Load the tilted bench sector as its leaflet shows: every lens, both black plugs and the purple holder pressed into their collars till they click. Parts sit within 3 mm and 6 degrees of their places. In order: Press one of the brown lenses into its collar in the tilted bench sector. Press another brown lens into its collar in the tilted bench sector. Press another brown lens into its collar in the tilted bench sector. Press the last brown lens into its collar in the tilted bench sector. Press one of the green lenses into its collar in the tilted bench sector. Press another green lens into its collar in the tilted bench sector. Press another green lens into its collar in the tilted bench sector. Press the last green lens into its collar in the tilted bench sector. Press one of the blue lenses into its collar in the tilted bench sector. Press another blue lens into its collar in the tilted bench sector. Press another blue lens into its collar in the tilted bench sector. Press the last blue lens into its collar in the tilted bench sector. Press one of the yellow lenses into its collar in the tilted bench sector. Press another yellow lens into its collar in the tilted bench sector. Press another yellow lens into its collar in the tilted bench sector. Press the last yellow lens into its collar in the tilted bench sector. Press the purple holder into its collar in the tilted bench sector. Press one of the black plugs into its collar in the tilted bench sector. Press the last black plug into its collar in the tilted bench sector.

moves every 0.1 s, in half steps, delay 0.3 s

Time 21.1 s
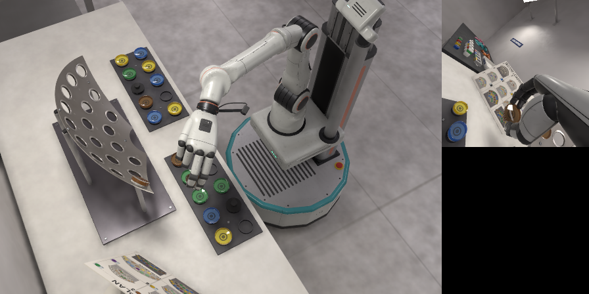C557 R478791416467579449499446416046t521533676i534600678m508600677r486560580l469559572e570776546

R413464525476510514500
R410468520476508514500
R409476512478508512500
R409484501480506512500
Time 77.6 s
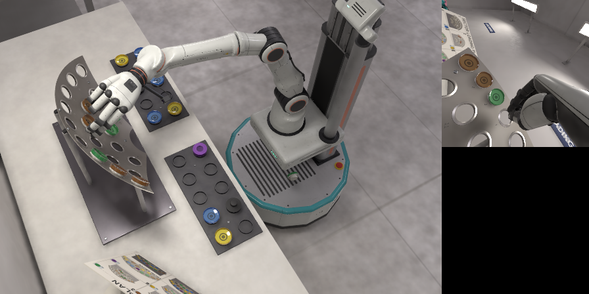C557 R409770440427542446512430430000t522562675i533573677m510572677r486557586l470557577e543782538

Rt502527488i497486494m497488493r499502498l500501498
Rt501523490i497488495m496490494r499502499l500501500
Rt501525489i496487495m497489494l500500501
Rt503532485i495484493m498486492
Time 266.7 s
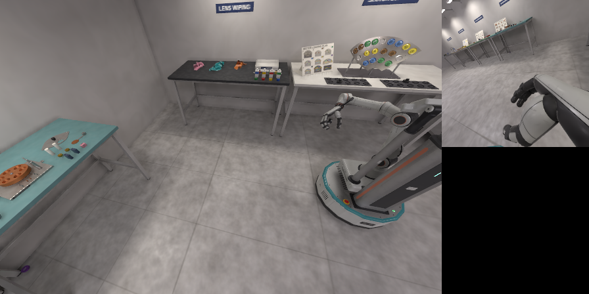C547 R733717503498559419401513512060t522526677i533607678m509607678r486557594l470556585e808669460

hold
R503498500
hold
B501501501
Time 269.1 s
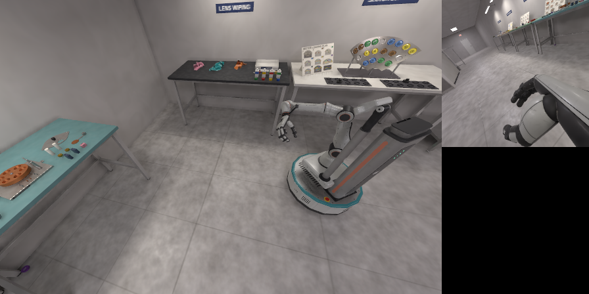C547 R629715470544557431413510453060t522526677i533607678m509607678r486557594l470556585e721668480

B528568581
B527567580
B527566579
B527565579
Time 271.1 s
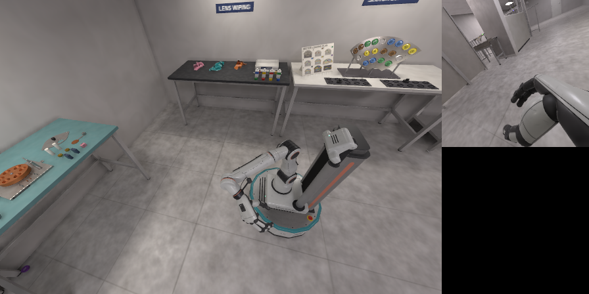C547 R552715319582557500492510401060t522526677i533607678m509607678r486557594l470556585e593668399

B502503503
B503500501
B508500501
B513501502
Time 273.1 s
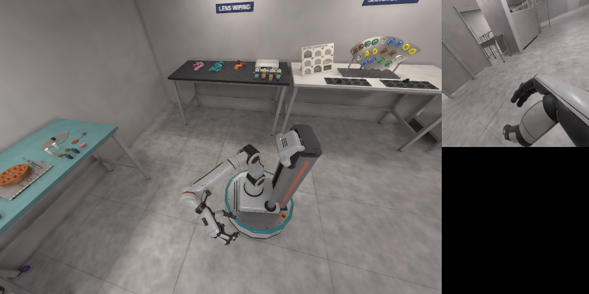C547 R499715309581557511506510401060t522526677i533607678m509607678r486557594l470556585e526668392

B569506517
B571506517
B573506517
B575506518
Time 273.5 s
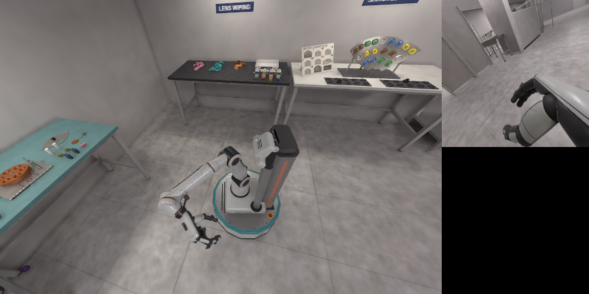C547 R473715305580557515511510401060t522526677i533607678m509607678r486557594l470556585e497668390

B575506518
B574506518
B573506518
B573506518
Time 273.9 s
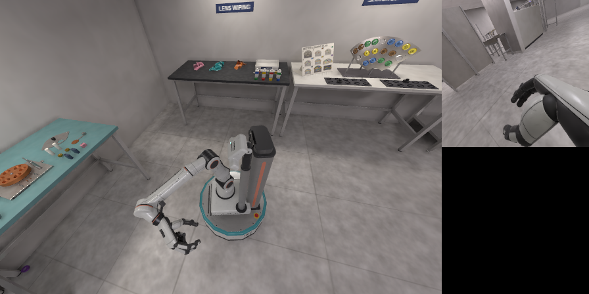C547 R450715301580557519516510402060t522526677i533607678m509607678r486557594l470556585e473668387

B574506517
B572506517
B571506517
B569505517
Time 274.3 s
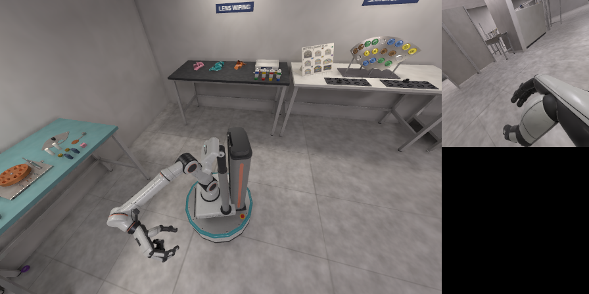C547 R420715293578557524522510403060t522526677i533607678m509607678r486557594l470556585e434668380

B569505517
B566505516
B563505515
B562505515
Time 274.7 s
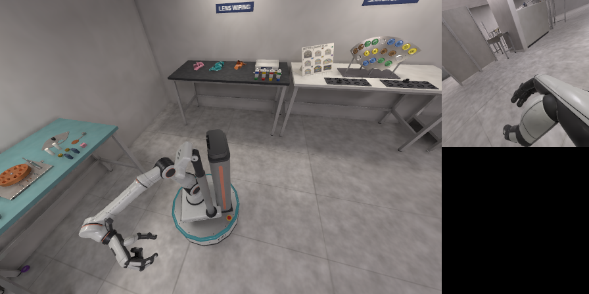C547 R398715286577557527526510404060t522526677i533607678m509607678r486557594l470556585e412668375

B559505514
B555504513
B552504512
B549504511
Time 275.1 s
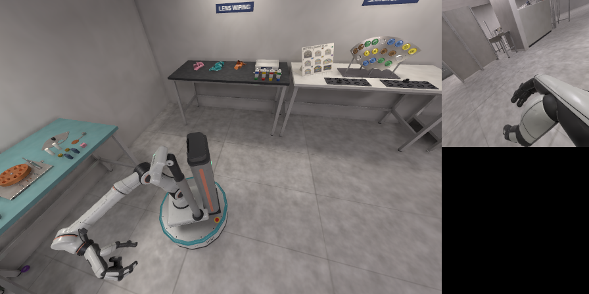C547 R375715278576557531531510405060t522526677i533607678m509607678r486557594l470556585e385668367

B545504511
B542503511
B538502509
B534502508
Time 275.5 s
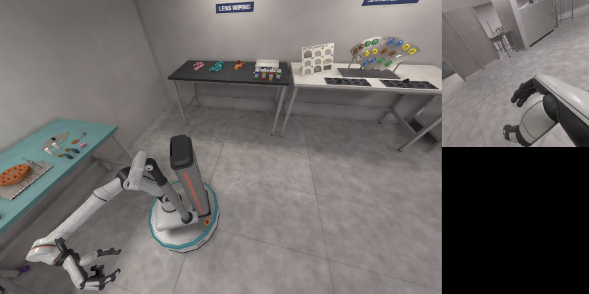C547 R358715271575557534534510407060t522526677i533607678m509607678r486557594l470556585e363668360

B529502507
B525502506
B520502505
B516501504
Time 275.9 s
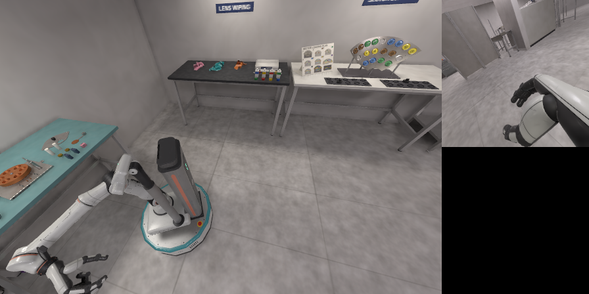C547 R345715265574557536537510408060t522526677i533607678m509607678r486557594l470556585e347668354

B512501503
B507501502
hold
hold
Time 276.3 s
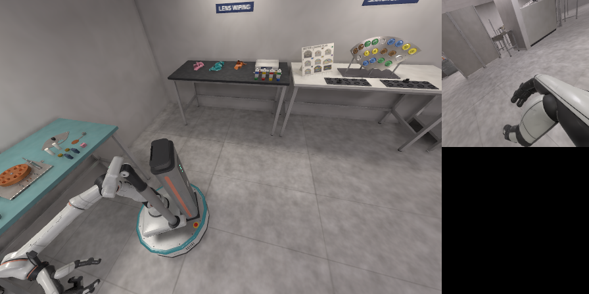C547 R339715262573557537538510408060t522526677i533607678m509607678r486557594l470556585e339668351

hold
hold
R484516508501506496500
R466536512502510491500
R449558519504516488500
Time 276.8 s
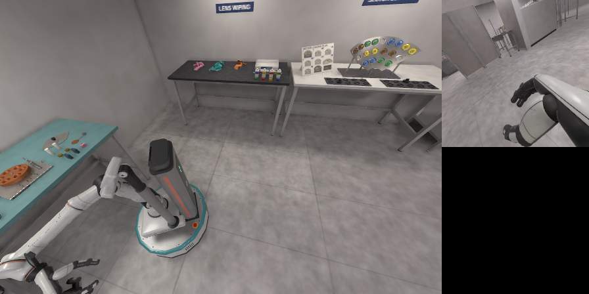C547 R338715262573557537538510408060t522526677i533607678m509607678r486557594l470556585e337668350

R438570524504522485500
R431580529502526484500
R435582531501526486500
R435582534500528487500
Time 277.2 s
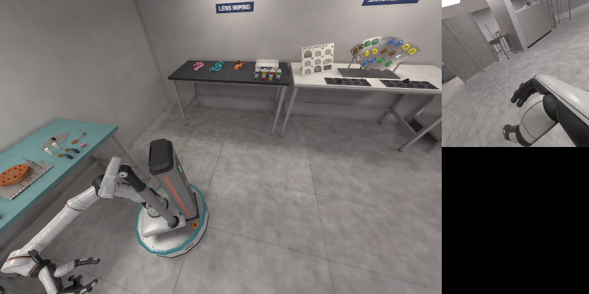C547 R332722264579553532532510406060t522526677i533607678m509607678r486557594l470556585e335669350

R433582533498530489500
R435582534497532490500
R435582534497534490500
R436578532498534493500
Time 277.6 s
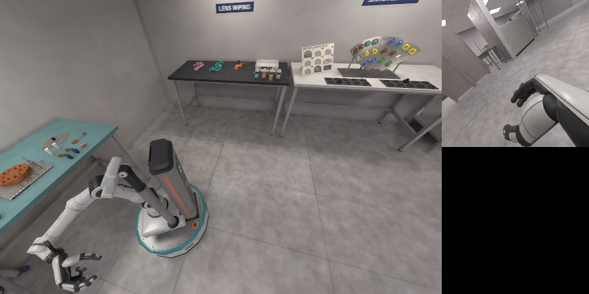C547 R317740269590542515513507401060t522526677i533607678m509607678r486557594l470556585e327671350

R435580531498534496500
R436578530498534499500
R434576528500534500500
R433574527502534501500
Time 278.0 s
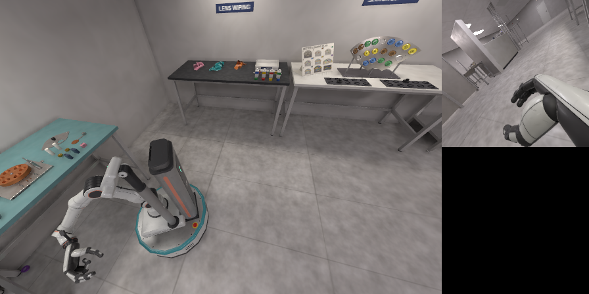C547 R303758274594534490488505401060t522526677i533607678m509607678r486557594l470556585e316674351

R431574526502534504500
R431572526504532505500
R429570525504530505500
R428568524504530508500
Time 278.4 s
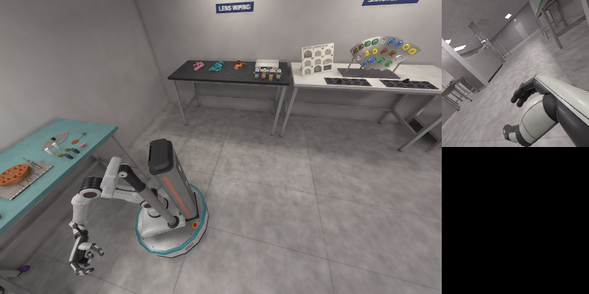C547 R285777280588532463460505409060t522526677i533607678m509607678r486557594l470556585e303681355

R429568525507530508500
R431566523508528509500
R429566522508526509500
R427566525510526510500
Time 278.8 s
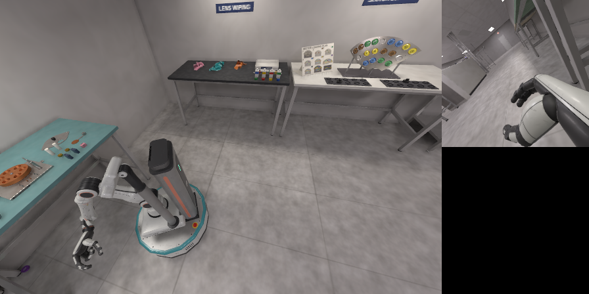C547 R271791284578534447442505418060t522526677i533607678m509607678r486557594l470556585e295686358

R428564526511524508500
R427562525511524508500
R427562525513524510500
R425562527513524510500
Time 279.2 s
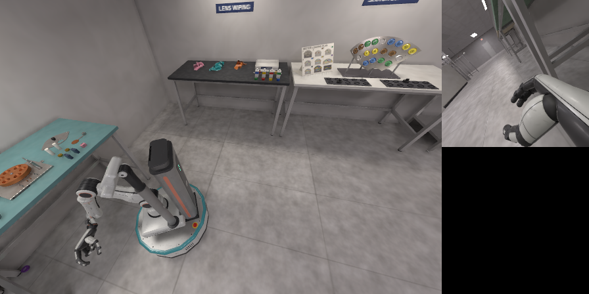C547 R252808289563541434426507433060t522526677i533607678m509607678r486557594l470556585e285695362

R425562527513522510500
R424562528513522510500
R423560527513522510500
R424560528514522508500
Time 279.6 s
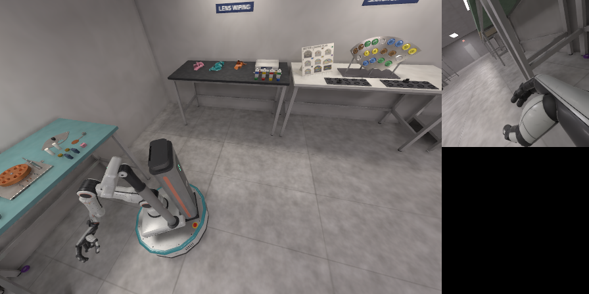C547 R236823295549549428415508447060t522526677i533607678m509607678r486557594l470556585e279703365

R424560528514522508500
R424558528514522508500
R423556527516522509500
R420554528516522509500
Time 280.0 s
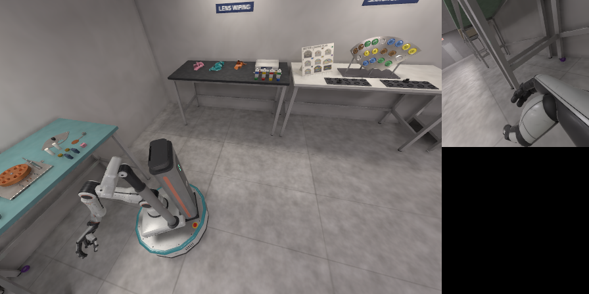C547 R218838301536558427408508461060t522526677i533607678m509607678r486557594l470556585e273713366

R420554528514522508500
R420554528514522508500
R420554528516522509500
R418552526516522509500
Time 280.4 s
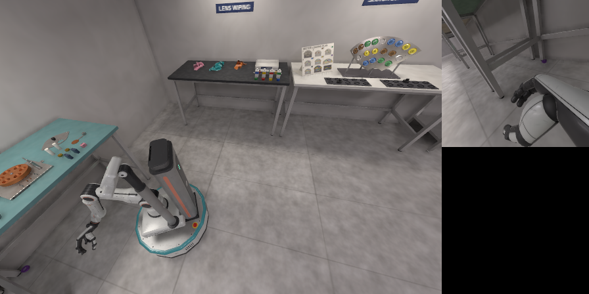C547 R201851308523566428403507476060t522526677i533607678m509607678r486557594l470556585e269723367

R415550524514522508500
R415546521514522508500
R420542518513524510500
R433534513511520508500
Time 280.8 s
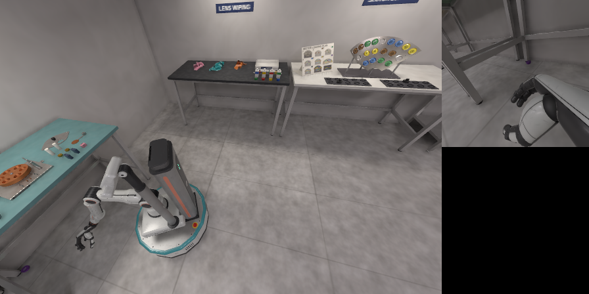C547 R183864315510573432401505491060t522526677i533607678m509607678r486557594l470556585e265734367

R451522509508514506500
R470508503506510505500
hold
hold
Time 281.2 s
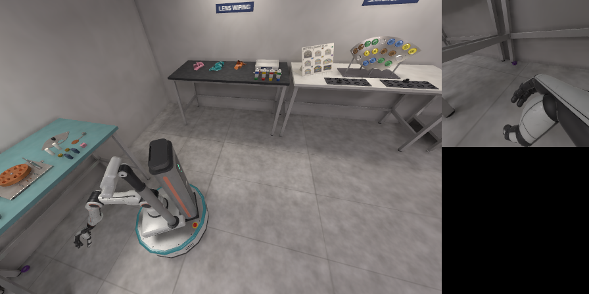C547 R168873319499577437400502504060t522526677i533607678m509607678r486557594l470556585e264743365

hold
hold
hold
R498496499
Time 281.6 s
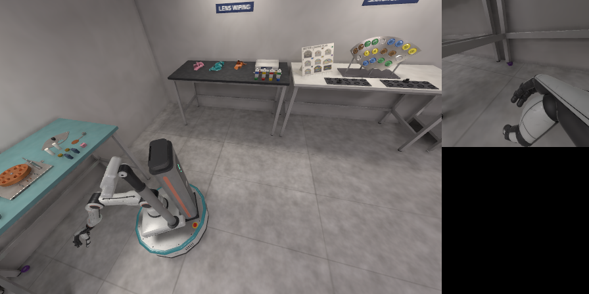C547 R164875319496579439400501508060t522526677i533607678m509607678r486557594l470556585e264745364

R497496498
hold
hold
hold
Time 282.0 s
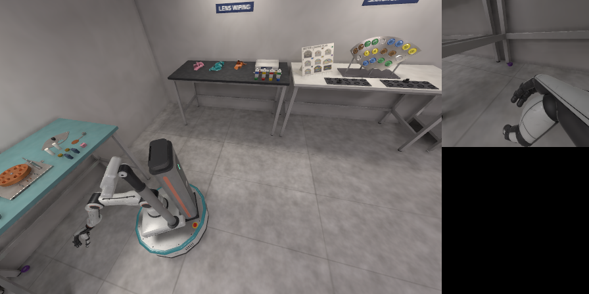C547 R164874319495579439400500508060t522526677i533607678m509607678r486557594l470556585e264745364

R517510498500504503500t500498500i500501500m500501500
R535526496501508506500
R548540503505514506500
R551544515511516506500
R545538521512514504500
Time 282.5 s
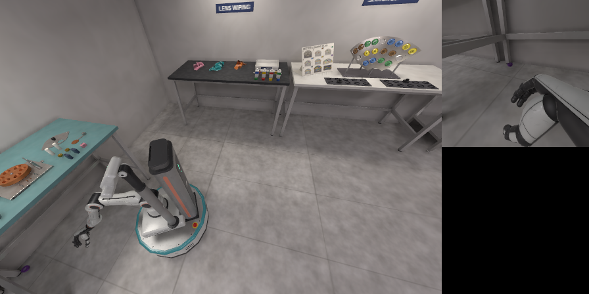C547 R166876319493579439401499510062t522525677i533608678m509608678r486557594l470556585e264745362

R536528519510512503500
R520516513
R506504505503502500500
hold
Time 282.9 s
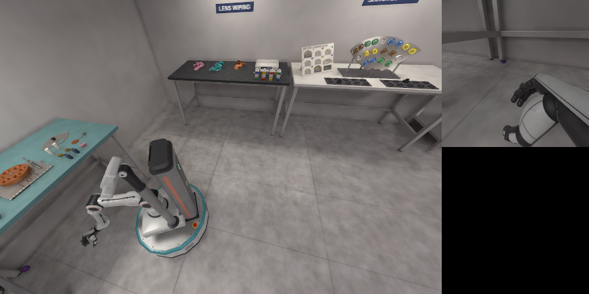C547 R175885322483583446402494521063t522524676i533608678m509608678r486557594l470556585e264744359

hold
hold
hold
B501501500
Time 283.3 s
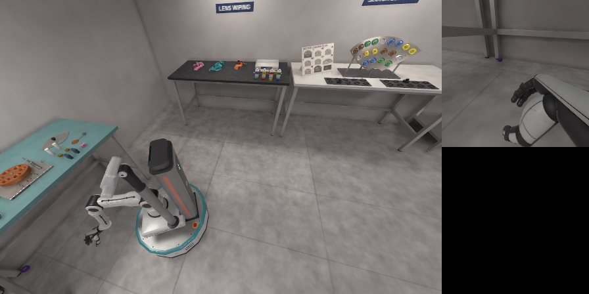C547 R177887324482584448403493523063t522524677i533608678m509608678r486557594l470556585e264744359

B506502499
B514504498
B522507496
B529510495
B535512494
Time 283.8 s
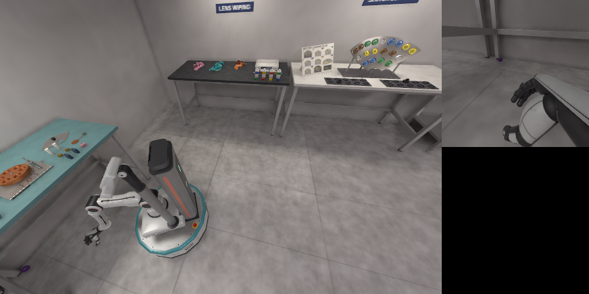C547 R175886323482584448403493523063t522524677i533608678m509608678r486557594l470556585e262744357

B542513493
B548515491
B552517491
B557519490
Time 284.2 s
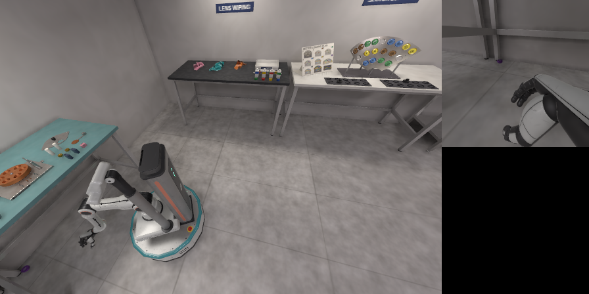C547 R163887318481584449403493524063t522524677i533608678m509608678r486557594l470556585e248744351

B561520489
B564521489
B565521489
R500498500 B567521488
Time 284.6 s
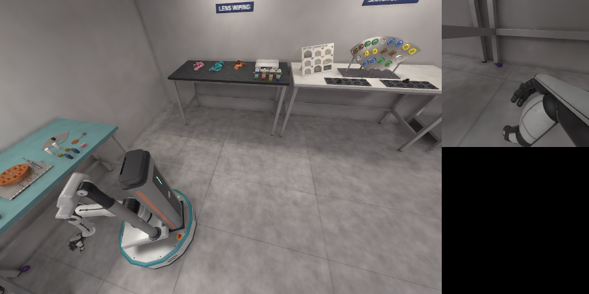C547 R144887312480584449404493527063t522524676i533608678m509608678r486557594l470556585e232744343

B567521488
B567522488
B564521489
B561520490
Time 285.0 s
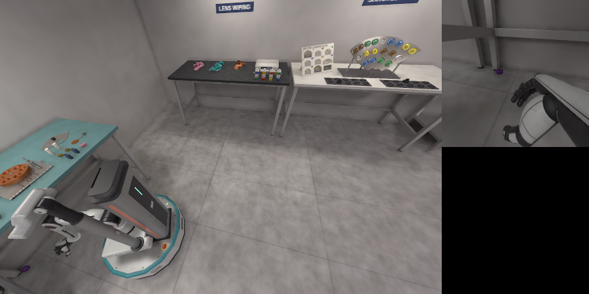C547 R116887304478584450405493530063t522524677i533608678m509608678r486557594l470556585e206744332

B559519490
B555518490
B549516491
B545514492
